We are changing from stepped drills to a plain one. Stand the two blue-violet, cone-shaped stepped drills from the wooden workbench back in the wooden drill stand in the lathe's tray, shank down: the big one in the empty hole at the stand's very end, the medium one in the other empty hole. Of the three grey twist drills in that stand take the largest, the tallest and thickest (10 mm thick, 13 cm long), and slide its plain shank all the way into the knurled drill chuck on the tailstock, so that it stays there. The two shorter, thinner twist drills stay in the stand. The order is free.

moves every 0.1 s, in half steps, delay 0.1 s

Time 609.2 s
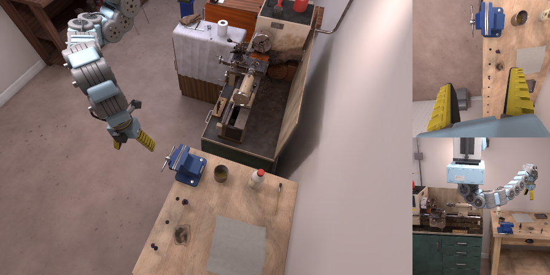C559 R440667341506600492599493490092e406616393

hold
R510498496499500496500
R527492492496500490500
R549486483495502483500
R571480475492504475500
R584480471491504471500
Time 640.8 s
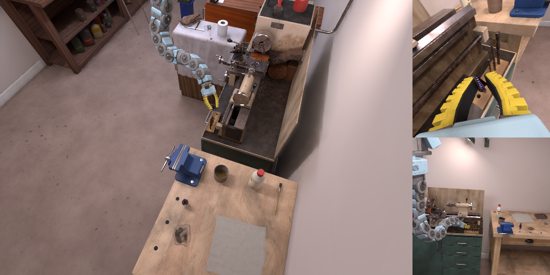C559 R512769465531556423407500463017e446737549

R500500500
R500502498
R505506487
R508510475
R512514468
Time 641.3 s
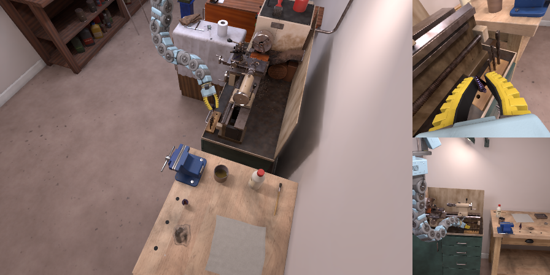C559 R512770463530556423407500463017e447738547

R514518466
R509518478
R502522492
R502520499
R504516499498500500500
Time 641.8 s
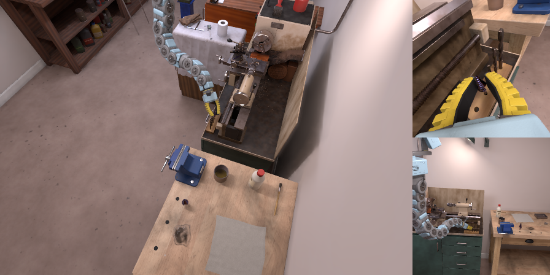C559 R514776457530556423407500463017e451739545

R500510500
hold
hold
hold
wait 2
R500504500
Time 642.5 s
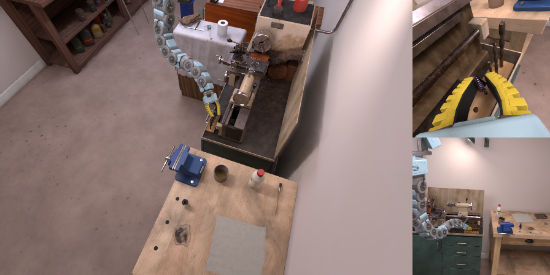C559 R514778457530556423407499463017e452740545

R500508500
R500510500
R500508500
R500506500
R500506502
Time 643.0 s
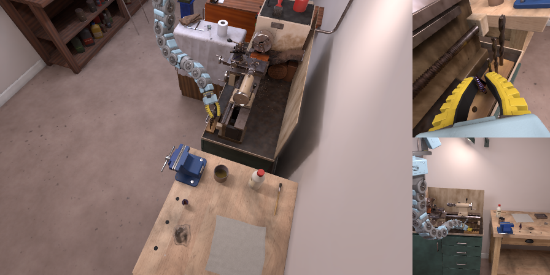C559 R515780457530556423407499463017e452740546

hold
R500502500
hold
hold
hold
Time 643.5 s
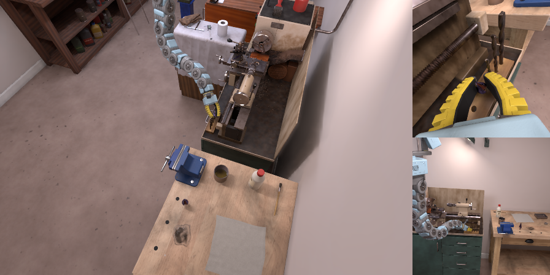C559 R514781457530556423407499463014e452741546

R500494500
R500490500
hold
hold
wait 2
R500500498506500501500
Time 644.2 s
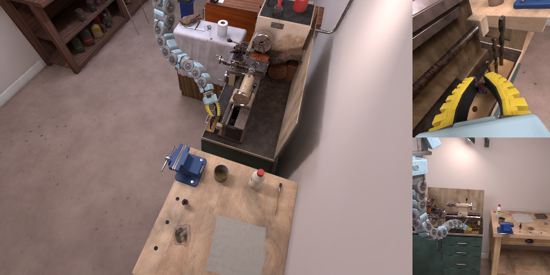C559 R514779457530556423407499463014e452740546

R501502496511500505500
R501502494517500506500
R503504497521500507500
R500504498519500506500
R500504500513500505500
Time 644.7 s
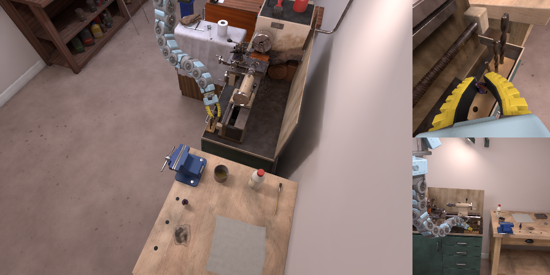C559 R515780456528568432407500463014e454736539

R500502500508500502500
hold
hold
hold
R500502498
R500506498
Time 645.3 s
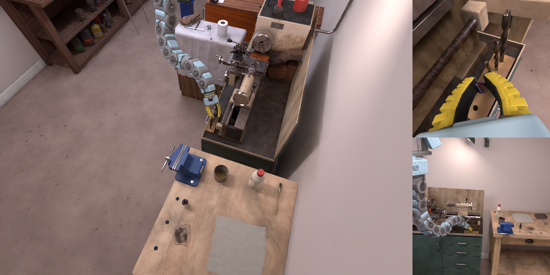C559 R515781456527570434407501463014e455735537

R500506500
R500506500
hold
hold
hold
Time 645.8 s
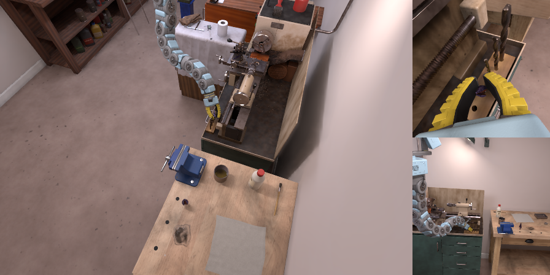C559 R515782456527570434407501463013e455735537

hold
hold
hold
hold
hold
